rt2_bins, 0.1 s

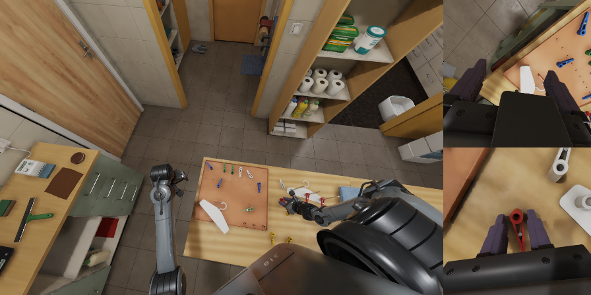R 72 -414 21, 38 4 -92, 10 -100 0, 33. L 453 96 266, 0 0 -100, 0 -100 0, 94. Base. Camera 211 -30 1043, 35 -21 -91, -51 -86 0

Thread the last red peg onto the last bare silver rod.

0 128 128 128 128 128 128 231 128 128 128 128 128 128 0 128 128 128
